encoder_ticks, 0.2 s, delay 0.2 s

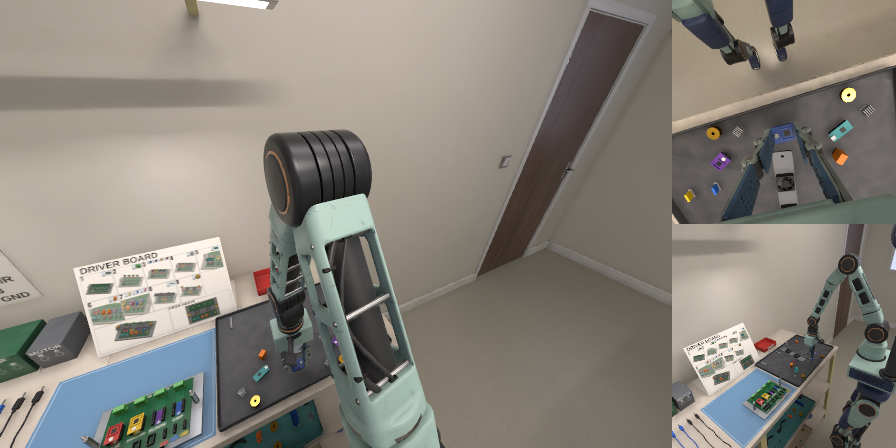R joints -4 26 4 134 -5 20 14, 372 41 69, 1 0 -100, 4 100 0, 34. Torso joints 441. Base. Camera 1 95 742, 78 -38 -51, -44 -90 0
2006,2344,2089,3569,1990,2274,2205,34,441,0,0,2048

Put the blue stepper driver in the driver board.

1900,2310,2058,3531,2039,2350,2394,25,441,0,0,2048
